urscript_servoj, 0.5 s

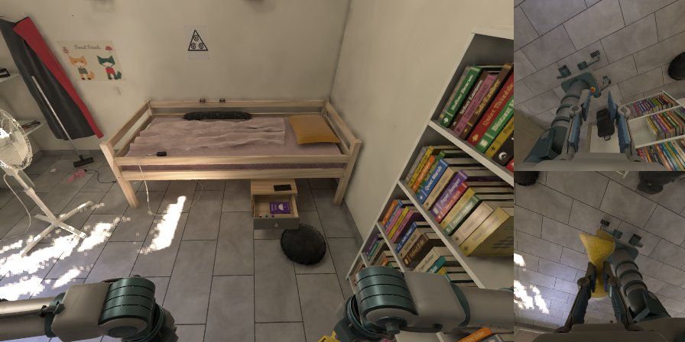R joints 138 55 -102 141 -58 87 -33, 285 -185 1021, 0 1 -100, -91 -42 0, 10. L joints 145 57 -116 144 118 -80 144, 282 201 988, 0 0 -100, 90 -43 0, 30. Torso joints 272. Base. Head 0 38. Camera 141 1 1588, 78 0 -62, 0 -100 0
servoj([2.4099, 0.9658, -1.7772, 2.4555, -1.0052, 1.5127, -0.5768]) # right
rq_move(229) # right
servoj([2.5256, 0.9887, -2.0187, 2.5167, 2.0637, -1.4003, 2.5110]) # left
rq_move(174) # left
set_torso([0.272])
set_base([0.000, 0.000, 0.0000])
set_head([0.0003, 0.6642])

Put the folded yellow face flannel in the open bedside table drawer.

servoj([2.4068, 0.9627, -1.7807, 2.4489, -1.0079, 1.5130, -0.5749]) # right
rq_move(241) # right
servoj([2.5218, 0.9876, -2.0213, 2.5111, 2.0603, -1.4003, 2.5063]) # left
set_base([0.037, 0.007, 0.0000])
